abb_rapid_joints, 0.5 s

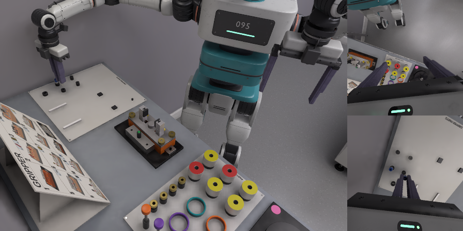R joints 66 91 -72 71 92 -84 -6, 338 -673 927, 1 0 -100, 25 97 0, 12. L joints 134 37 -107 99 -54 96 -121, 407 167 1174, 0 0 -100, 0 100 0, 128. Torso joints 388. Base. Camera 1044 -13 1613, -69 -15 -71, -29 95 8
T_ROB_R: MoveAbsJ [66.3,91.4,-72.1,71.3,92.5,-84.3,-5.9], vmax, fine, tool0;
T_ROB_R: g_MoveTo 12.2;
T_ROB_L: MoveAbsJ [134.4,37.0,-106.8,99.0,-54.1,96.2,-121.3], vmax, fine, tool0;
T_ROB_L: g_MoveTo 128.0;
Set_torso [387.6];
Set_base [0.0,0.0,0.0];

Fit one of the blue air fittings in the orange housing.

T_ROB_R: MoveAbsJ [68.0,89.1,-67.1,88.2,89.7,-90.7,13.4], vmax, fine, tool0;
T_ROB_R: g_MoveTo 0.4;
Set_base [-0.2,0.0,0.0];
